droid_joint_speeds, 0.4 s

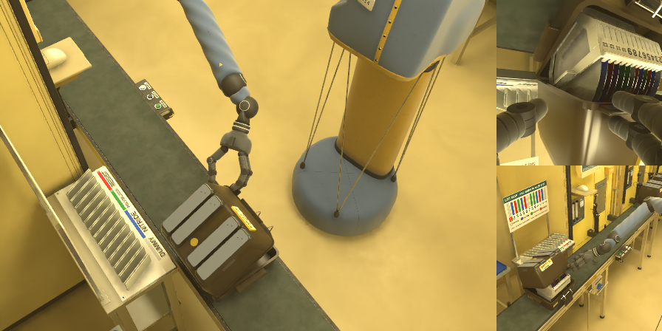R joints 63 49 -95 117 -3 -49 5, 812 -82 221, 78 33 -53, -29 94 17, 70, tips 0 -47 176, 15 46 178, -15 45 179. Torso joints 854. Base. Camera 1495 618 1811, -41 -36 -84, -68 74 2

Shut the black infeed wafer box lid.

[-0.37, -0.17, -0.30, -0.19, 1.45, 0.16, -1.25, 0.54, 0.000, 0.000, 0.000, 0.000, 0.000, 0.000, 0.000, 0.000, 0.000, 0.001, 0.000, 0.000, 0.000]
